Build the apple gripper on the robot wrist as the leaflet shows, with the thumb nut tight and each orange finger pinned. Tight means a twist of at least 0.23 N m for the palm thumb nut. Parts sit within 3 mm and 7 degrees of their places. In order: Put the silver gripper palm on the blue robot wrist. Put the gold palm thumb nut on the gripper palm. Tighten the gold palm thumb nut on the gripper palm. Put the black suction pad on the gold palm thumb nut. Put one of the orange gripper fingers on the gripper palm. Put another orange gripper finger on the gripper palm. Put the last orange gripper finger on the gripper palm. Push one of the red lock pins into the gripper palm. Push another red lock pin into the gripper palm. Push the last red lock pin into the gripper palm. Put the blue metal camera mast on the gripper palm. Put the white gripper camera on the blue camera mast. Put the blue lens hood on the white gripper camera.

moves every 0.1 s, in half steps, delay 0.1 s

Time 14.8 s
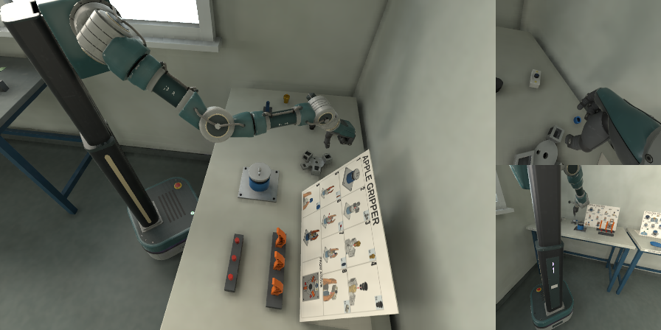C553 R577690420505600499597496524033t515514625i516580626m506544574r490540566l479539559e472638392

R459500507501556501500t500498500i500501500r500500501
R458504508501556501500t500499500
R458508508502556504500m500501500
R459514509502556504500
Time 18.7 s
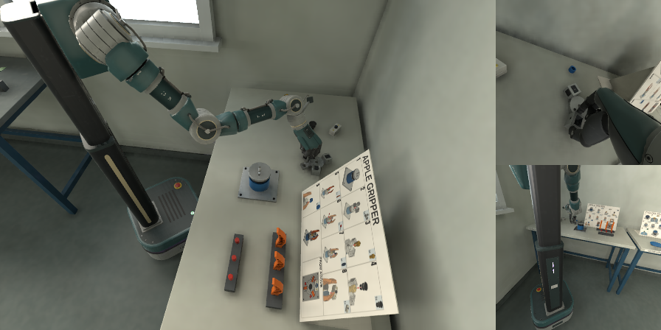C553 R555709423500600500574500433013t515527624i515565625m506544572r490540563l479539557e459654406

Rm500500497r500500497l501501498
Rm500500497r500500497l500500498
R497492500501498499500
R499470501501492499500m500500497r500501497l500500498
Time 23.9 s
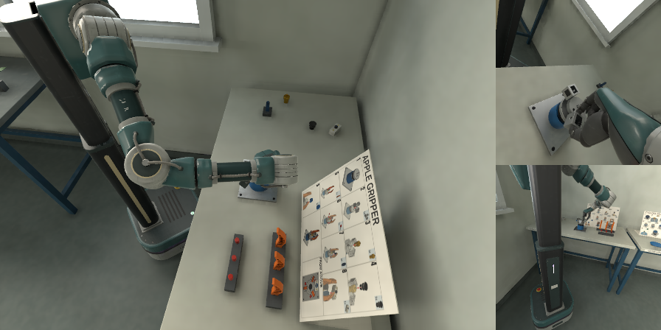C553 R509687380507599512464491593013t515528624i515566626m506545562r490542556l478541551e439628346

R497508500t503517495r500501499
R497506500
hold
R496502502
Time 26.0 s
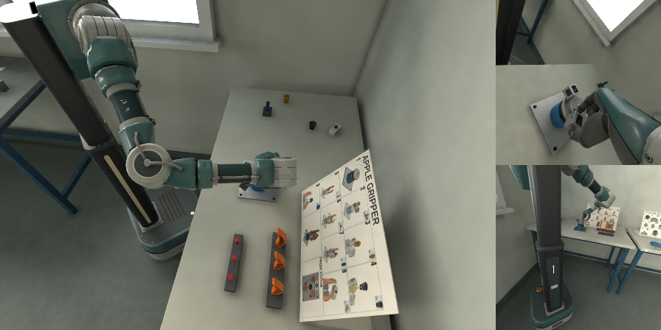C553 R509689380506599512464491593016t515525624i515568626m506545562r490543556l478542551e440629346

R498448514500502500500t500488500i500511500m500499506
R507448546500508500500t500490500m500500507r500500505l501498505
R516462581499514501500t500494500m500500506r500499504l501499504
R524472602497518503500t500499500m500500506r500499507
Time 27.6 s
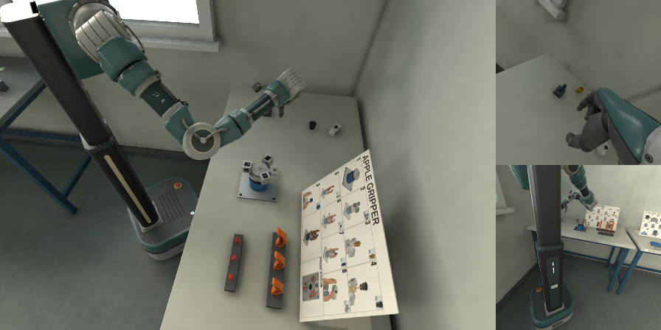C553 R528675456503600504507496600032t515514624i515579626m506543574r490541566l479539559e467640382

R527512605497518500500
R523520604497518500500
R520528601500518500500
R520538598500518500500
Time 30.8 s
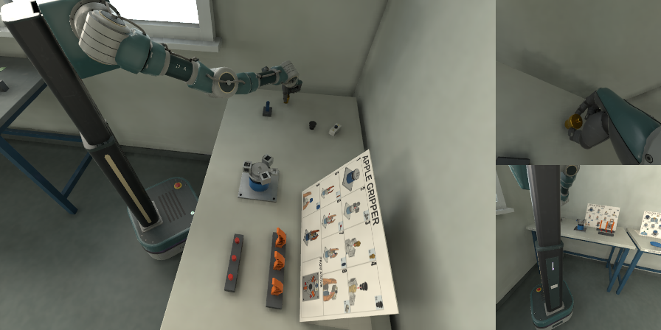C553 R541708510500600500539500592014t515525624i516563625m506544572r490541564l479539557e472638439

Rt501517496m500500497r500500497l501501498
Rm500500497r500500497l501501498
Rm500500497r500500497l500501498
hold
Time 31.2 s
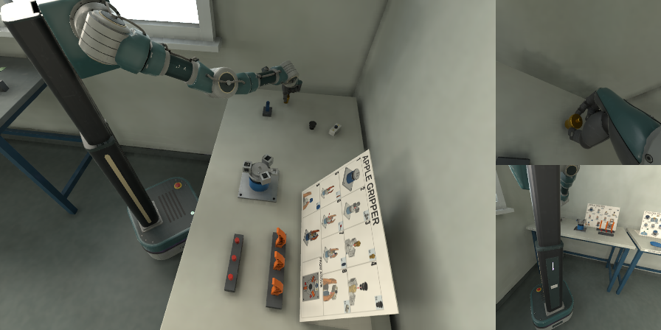C553 R541708510500600500539500592014t515525624i516563625m507544567r490540560l479541554e472638439

Rm500500497r500501497l500500498
R496496499
Rm500500497l500501498
Rm500501498r499501498
hold
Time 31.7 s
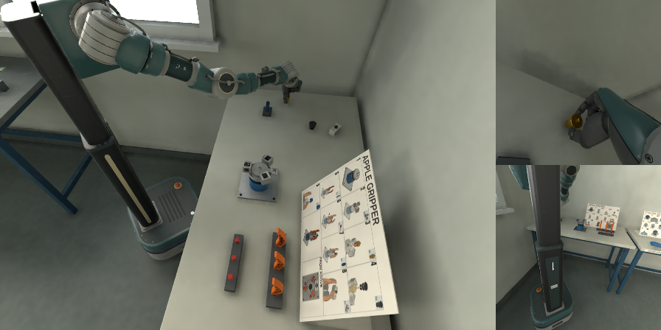C553 R541708510500600500539500592014t515525624i515564625m507544565r491541557l479541552e471638438

hold
R493468493501498499500
R491440484501494499500
R485426457500484500500
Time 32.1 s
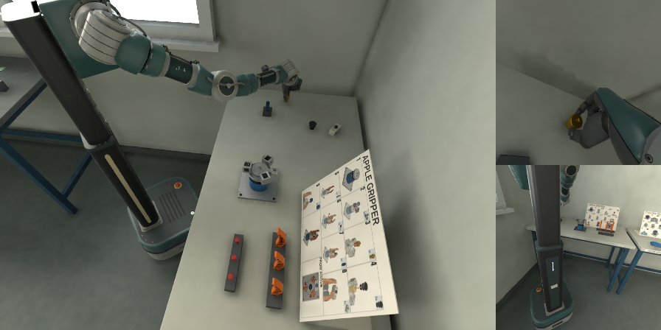C553 R541702509500600500537499593014t515525624i515564625m507545563r490542556l478542552e472640433

R479424436499476501500
R476420431499472501500
R476418433501470501500
R473422428501468501500
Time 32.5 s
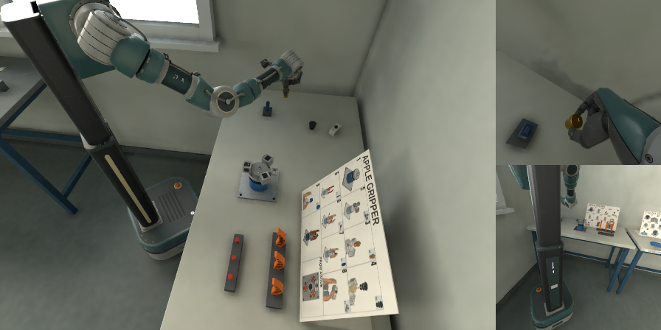C553 R536685494501600500519500598014t515525624i515564625m507545563r490542556l478542552e473642416

R471428421499468501500
R469440411499468501500e510480426
R469450405500468503500
R470462401500468503500
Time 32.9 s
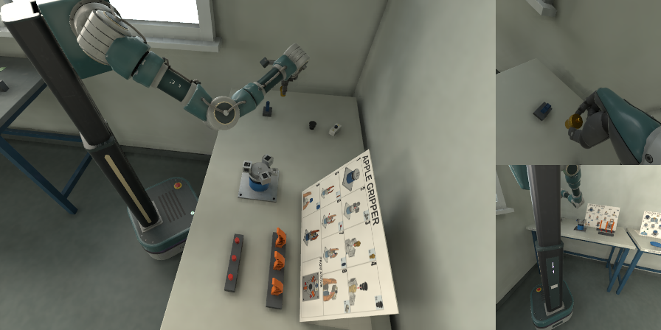C553 R530672476501600500495500600014t515525624i515564625m507545563r490542556l478542552e474639399

R472468400500468503500
R469482397500468503500
R469494397499470501500
R470500398499470501500
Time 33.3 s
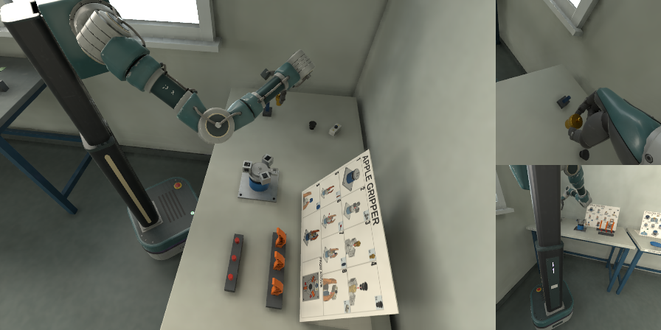C553 R525668456500600500475500597014t515525624i515564625m507545563r490542556l478542552e472636387

R470498401501470501500
R469500400501470501500
R469502397499470501500
R470504398499470501500
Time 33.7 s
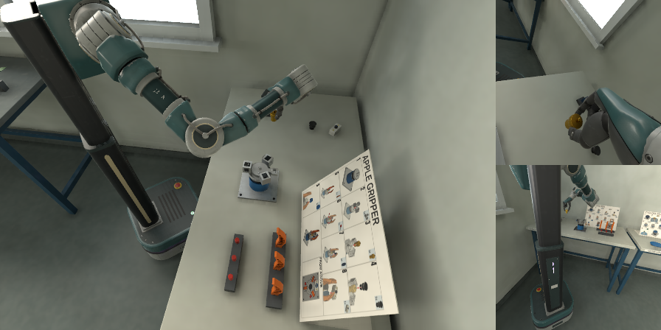C553 R518669432500600500452500588014t515525624i515564625m507545563r490542556l478542552e465631369

R470504401500470500500
R469508400500470500500
R466512397499470501500
R464518396499472501500
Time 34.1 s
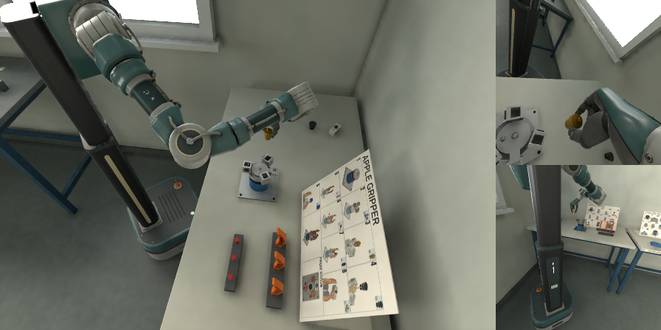C553 R511671410500600500433500575014t515525624i515564625m507545563r490542556l478542552e459624357

R466520400499472501500
R473522419499478501500
R484524446500484500500
R491522474
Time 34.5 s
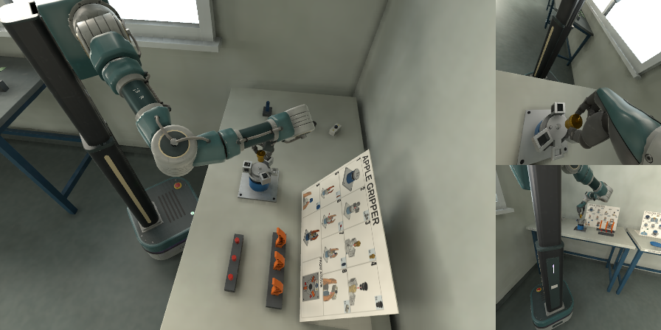C553 R506676392500600501422499562014t515525624i515564625m507545563r490542556l478542552e454619350

R495518493
R496510502
hold
hold
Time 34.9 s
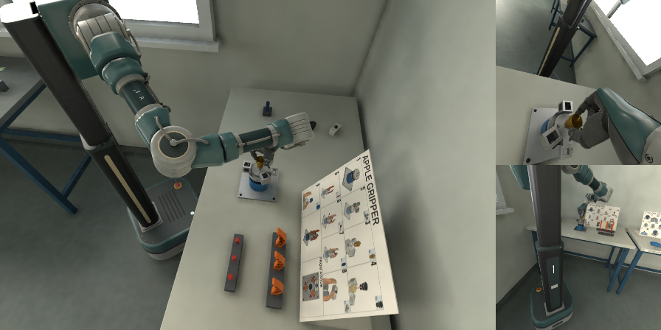C553 R506679391500600500421499562014t515525624i515564625m507545563r490542556l478542552e454620350

hold
R496502502
R496508502
R496510502499500501500
R496510502
R496510502
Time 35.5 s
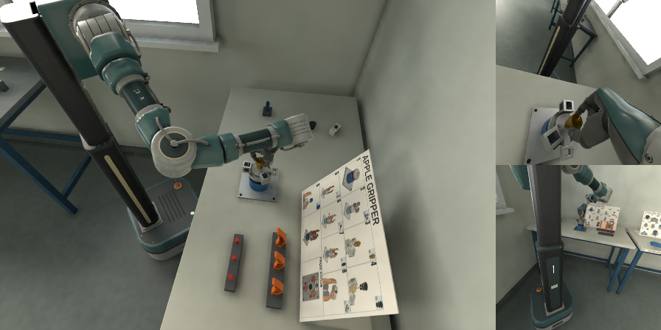C553 R506681391499600500421499562014t515525624i515564625m507545563r490542556l478542552e454621351

R496508502
R496506502
R494496500
hold
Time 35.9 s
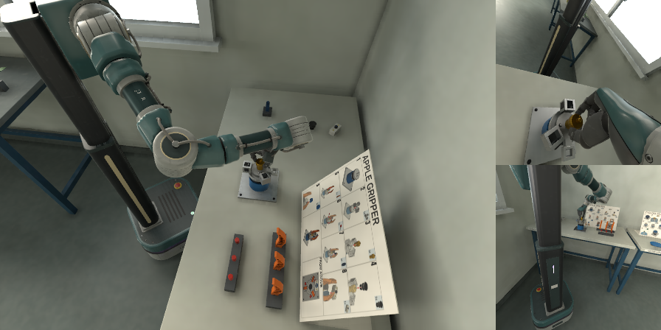C553 R506682391499600500421499562014t515525624i515563625m507545563r490542556l478542552e454622351

hold
hold
hold
hold
R497498500500506497500
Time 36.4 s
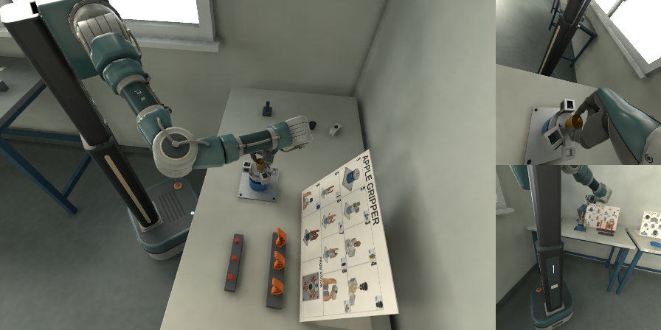C553 R506682391499600500421499562014t514525624i515563625m507545563r490542556l478542552e454622351

R500496500500514497500
R499496499500528497500
R500496500501546499500
R497496500500570500500
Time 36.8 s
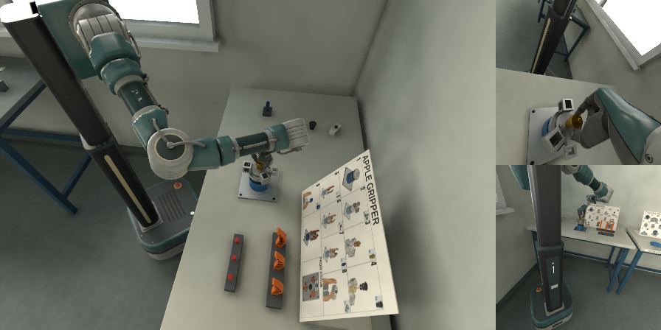C553 R506682391500600500436500577014t514525624i515564625m507545563r490542556l478542552e450620348

R497498500499592499500
R497498500499602499500
R496498499500604500500t503515496m500500499r500501500l500500499
R496496499501606499500
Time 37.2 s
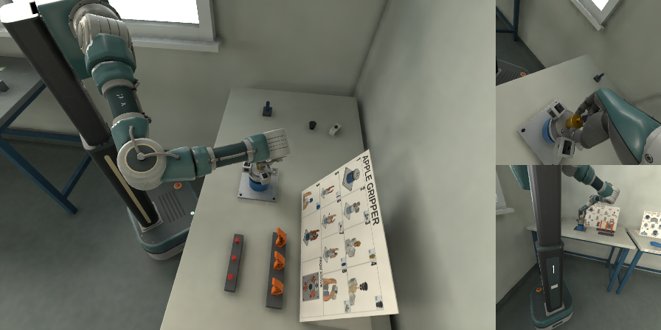C553 R506682392500600499503501600014t513525624i515564625m507545563r490542556l478542551e433622340

R496496499499608499500
R494496500499604499500e415540502
R494498500499602499500e422564524
R493498502500602500500
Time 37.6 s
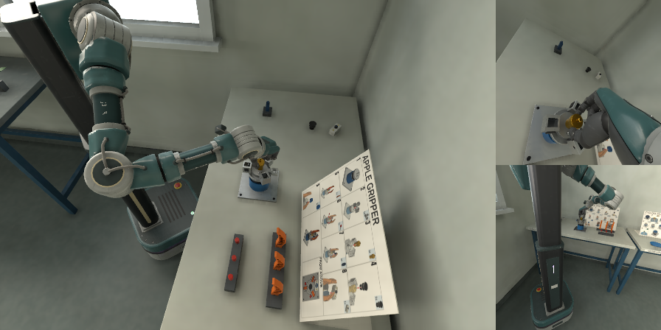C553 R506682391499600499572501569014t514526624i515565626m507545562r490543556l478542551e415631341

R495496503500602500500t504513497i502483495e453576549
R495498503499604499500
R495498503499606499500
R495498503497606500500t503511497i503483495
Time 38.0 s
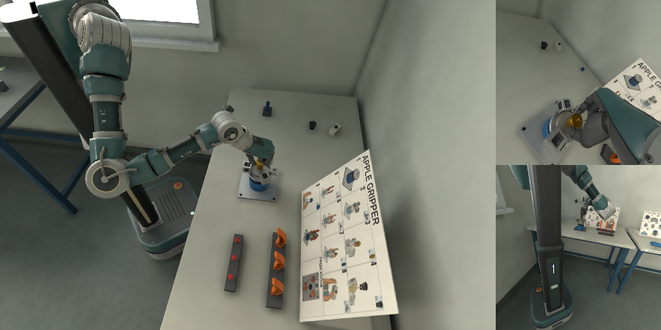C553 R506682391500600500600500499013t515527624i515566626m507545562r490543556l478542551e408649354

R495498503499608501500t502510498i502484495
R495498503499608501500t501509498
R495496506499606501500
R495496506499574501500
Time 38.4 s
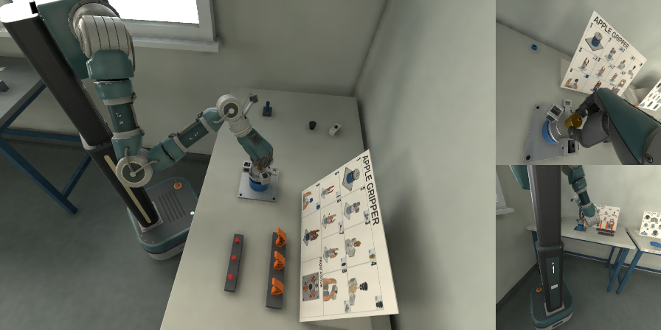C553 R506682391500600501576501435014t516527624i515565626m507545562r490543556l478542551e414660370

R495496506499532501500t500511497
hold
hold
R496498502500500500500i503483495
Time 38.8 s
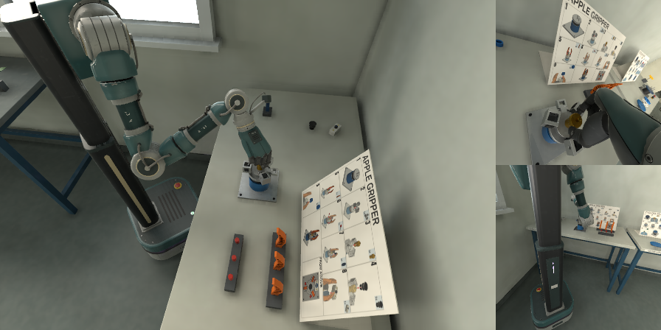C553 R506682391500600500559500419013t516527624i515566626m507545562r490543556l478542551e420665380

hold
R496496502
hold
R497498500500500500500
hold
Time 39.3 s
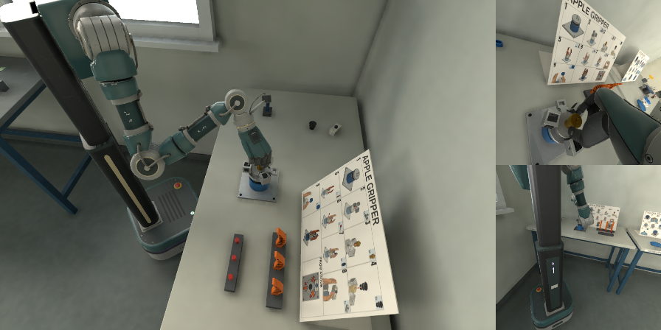C553 R506682391500600501559500419014t516526624i516564626m507545562r490543556l478542551e420665380

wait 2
R497498500
hold
Rt499513497
hold
Rt499512497i502485495
R496498504500498500500t500506499i501493498
R495500509499494501500t501500500i500501500
R495500509499486501500t500499500
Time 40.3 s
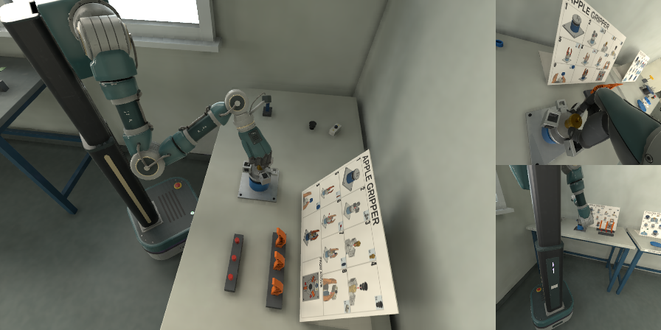C553 R506682391500600500560500420015t516526624i515566626m507545562r490543556l478542551e420665380

R495500506500476500500t500497500i501500500
R496500504500450500500t500496500i501500500
R497500503500412500500t500496500i500501499
R499500501503390500500t500498500i500500499e450432388
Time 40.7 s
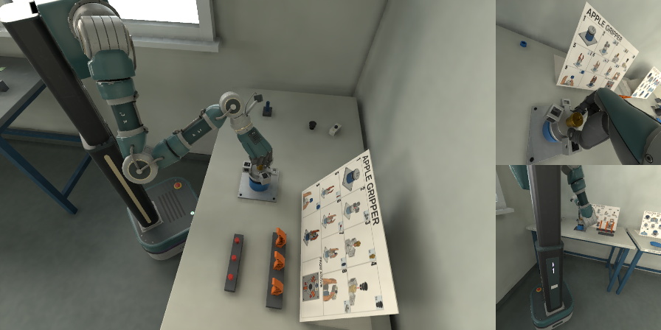C553 R506683392499600499586501449020t516522624i516570626m507545562r490543556l478542551e413660370

R496498502503382500500t500501500
R497496500501384499500t500501500i500499500
R499496501501388499500
R499496501501394499500e528404426
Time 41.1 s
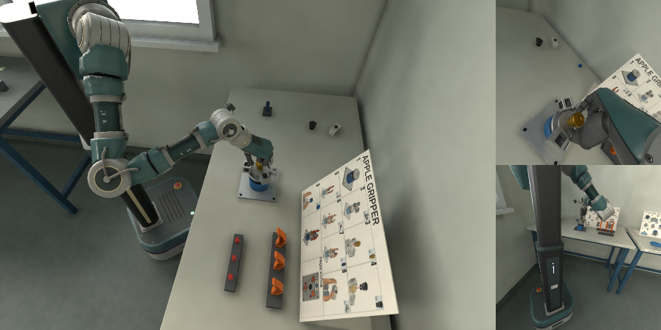C553 R505683392499600498595502532020t516522624i515571626m507545562r490543556l478542551e410640347

R500496500503400500500i501498500
R501496501503402500500i501498500e557442473
R501498501503398500500
R500498503503394500500i500501500m500500501r500500501l500500501
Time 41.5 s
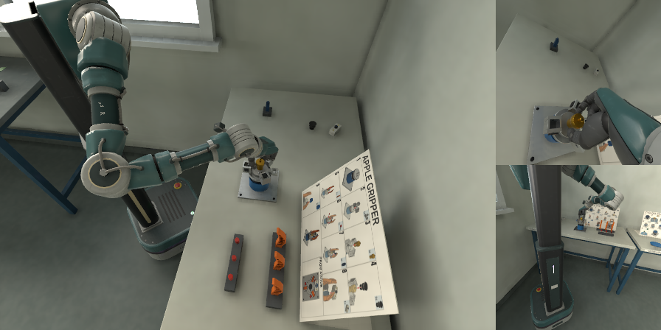C553 R505682392499600498547502588019t516522624i516569626m507545562r490543556l478542551e422626339

R501496501503388500500t499500500i499503500m500499506r500499502l500499504
R500496503501384499500r500498506l500499503
R499496501500390500500i499501500m500500506r500499504l501498505
R499496499499398501500m500500505l501500503
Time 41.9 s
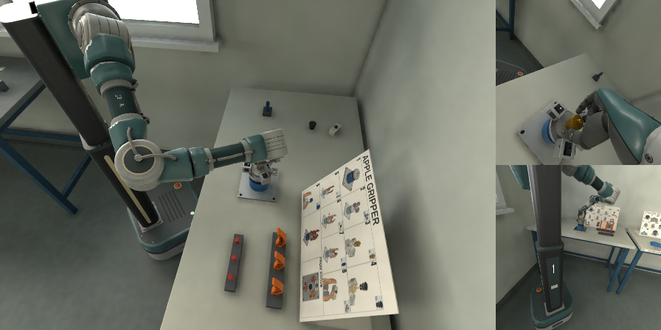C553 R506682392501600500467501594021t516522624i515571626m507544569r490541561l478540555e442619343

R499496499500400500500t499501500r500500502l501500502
R497496500500396500500l500500502
R497496500499406501500m500500502r500500502
R497498500499446501500r500500502
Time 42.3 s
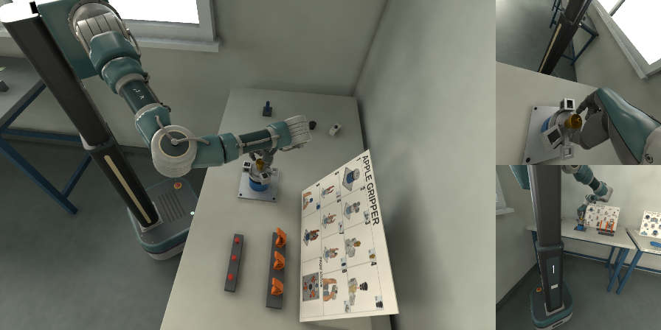C553 R506682392501600501416501554020t515522624i515571626m507544572r490541563l478540557e454619350

R497498500l501500501
Rr500500502
hold
Rm499500501r500499501l500499501
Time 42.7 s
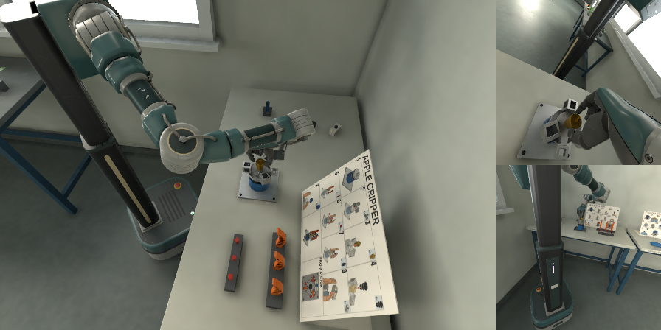C553 R506682391500600500409500541020t515522624i515571626m507543573r490541565l479540559e457621354

Rr500499501
R497502503
hold
hold
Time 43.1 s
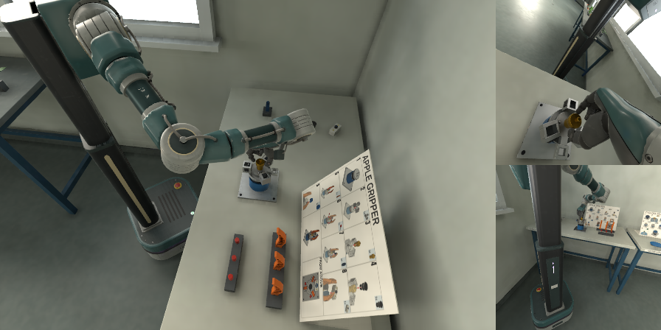C553 R506682392500600500409500541020t515522624i515571626m506543574r490540566l478539559e457621354

hold
R499498499500504500500t500503500i500495499
R499498499500514500500t500504500i500494499
R497498497500530500500t500504500i500494500e491486484
R496498499500544500500t500504500
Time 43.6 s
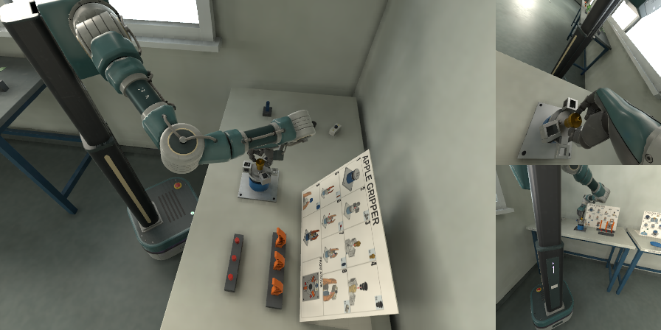C553 R506682392500600500412500548016t515525624i515567625m506543574r490540566l478539560e456620352

R496500499500560500500t501504499i501497499
R496500502500574500500t502512497i502489496m500500497r500500498l501501498
R496498502500580500500t504519494i503482494r500500497
R494498500501580499500t504521494i502482494m500500497l501500497
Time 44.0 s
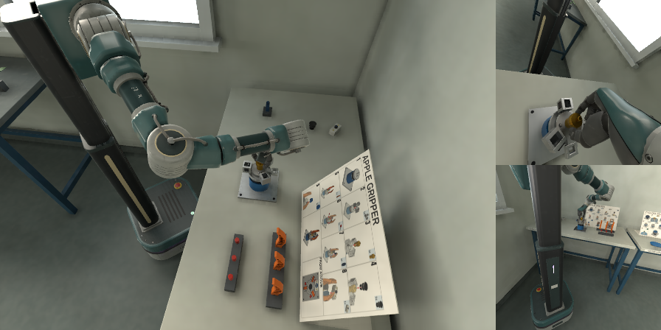C553 R506683392500600500444500583014t513526624i516565625m506543573r490540565l479539558e449614344

R494498500501578499500t505521494i502482494m500500497r500500497l500500497
R493496502500582500500m500500497r500500497
R493496502500594500500m500500497r500500497l500500498
R493498502499606499500t506521494m500500497r500500497l501501498
